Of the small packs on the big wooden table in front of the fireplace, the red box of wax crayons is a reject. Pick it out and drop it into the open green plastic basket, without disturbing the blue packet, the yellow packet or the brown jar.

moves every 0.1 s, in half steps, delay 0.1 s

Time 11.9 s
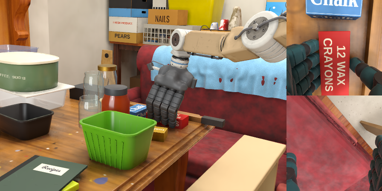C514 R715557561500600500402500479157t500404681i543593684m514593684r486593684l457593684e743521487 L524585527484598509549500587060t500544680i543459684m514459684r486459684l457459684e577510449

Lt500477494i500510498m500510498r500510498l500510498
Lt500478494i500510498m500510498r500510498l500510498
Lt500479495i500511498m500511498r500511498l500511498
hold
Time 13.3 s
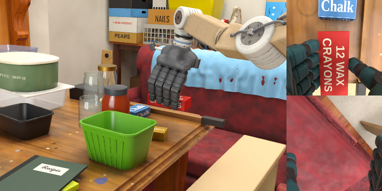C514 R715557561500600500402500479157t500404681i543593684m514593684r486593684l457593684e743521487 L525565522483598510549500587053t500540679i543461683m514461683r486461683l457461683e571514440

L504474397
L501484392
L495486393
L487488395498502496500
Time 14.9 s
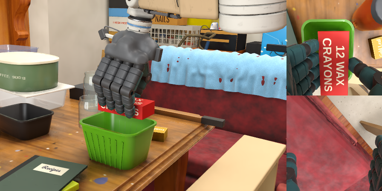C514 R715557561500600500402500479157t500404681i543593684m514593684r486593684l457593684e743521487 L488553454485598510553500585053t500540679i543461683m514461683r486461683l457461683e542491376

hold
hold
hold
L499518498
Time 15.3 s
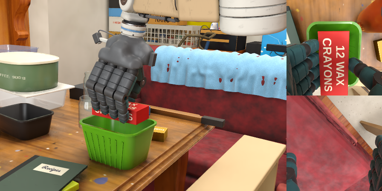C514 R715557561500600500402500479157t500404681i543593684m514593684r486593684l457593684e743521487 L487554453484598510553500585053t500540679i543461683m514461683r486461683l457461683e542491375

L498536501500502500500
L500540500
L501530497
L504516498
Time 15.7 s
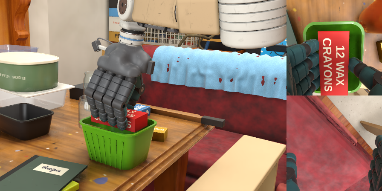C514 R715557561500600500402500479157t500404681i543593684m514593684r486593684l457593684e743521487 L486560453485598510553500585053t500540679i543461683m514461683r486461683l457461683e543496377

hold
hold
hold
L504502495t500490498i500505499m500505499r500505499l500505499
Lt500499500i500499500m500499500r500499500l500499500
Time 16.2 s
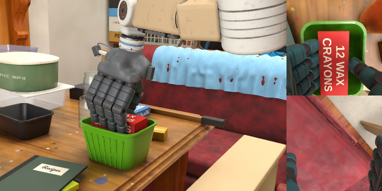C514 R715557561500600500402500479157t500404681i543593684m514593684r486593684l457593684e743521487 L486563453484598510553500585053t500540679i543461683m514461683r486461683l457461683e543498377

L503500496t500501500
L503492496t500501500i500498500m500498500r500498500l500498500
L503474496t500502500i500498500m500498500r500498500l500498500
L504452495t500502500i500497500m500497500r500497500l500497500
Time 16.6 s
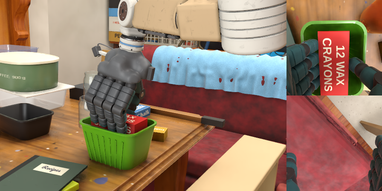C514 R715557561500600500402500479157t500404681i543593684m514593684r486593684l457593684e743521487 L486562453484598510553500585058t500542680i543459683m514459683r486459683l457459683e543497377

L508432494t500506500i500496500m500496500r500496500l500496500
L514422488
L523422484t500504501
L530430480
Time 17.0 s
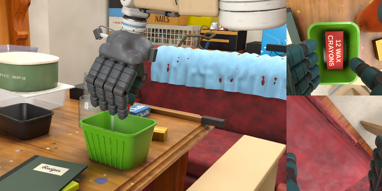C514 R715557561500600500402500479157t500404681i543593684m514593684r486593684l457593684e743521487 L488548452484598510553500585066t500546680i543455683m514455683r486455683l457455683e542483373

L533444477
L531458477t500501500
L521476485
hold
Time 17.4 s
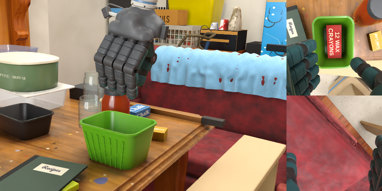C514 R715557561500600500402500479157t500404681i543593684m514593684r486593684l457593684e743520487 L493537450483598510553501585068t500548680i543455683m514455683r486455683l457455683e544464369

L504500491
hold
hold
hold
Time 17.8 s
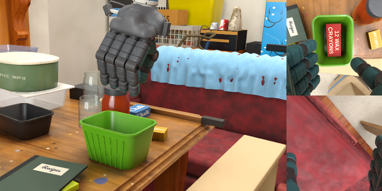C514 R715557561500600500402500479157t500404681i543593684m514593684r486593684l457593684e743521487 L493537450484598510553500585068t500548680i543455683m514455683r486455683l457455683e544464369

hold
hold
hold
hold
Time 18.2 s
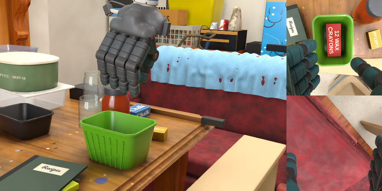C514 R715557561500600500402500479157t500404681i543593684m514593684r486593684l457593684e743521487 L493536450484598510553500585068t500548680i543455683m514455683r486455683l457455683e544464369

hold
hold
hold
hold
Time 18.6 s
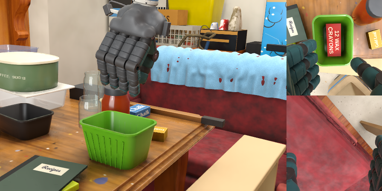C514 R715557561500600500402500479157t500404681i543593684m514593684r486593684l457593684e743521487 L493536450484598510553500585068t500548680i543455683m514455683r486455683l457455683e544464369

done
